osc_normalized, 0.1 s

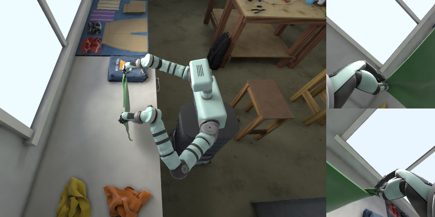R 615 -188 1126, 42 -9 -90, 88 -19 43, 0, tips 11 39 103, 19 48 104, 3 39 103. L 613 173 1127, 42 -7 -91, -89 15 -42, 0, tips 14 -29 105, 18 -42 105, 3 -39 105. Base. Camera 475 600 1932, -9 -53 -85, -100 7 6

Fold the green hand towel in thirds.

[0.000, 0.000, 0.000, 0.000, 0.000, 0.000, 1.00, 0.000, 0.000, 0.000, 0.000, 0.000, 0.000, 0.000, 0.000, 0.000, 0.000, 0.000, 0.000, 0.000, 0.000, 0.000, 1.00, 0.000, 0.000, 0.000, 0.000, 0.000, 0.000, 0.000, 0.000, 0.000, 0.000, 0.000, 0.000]
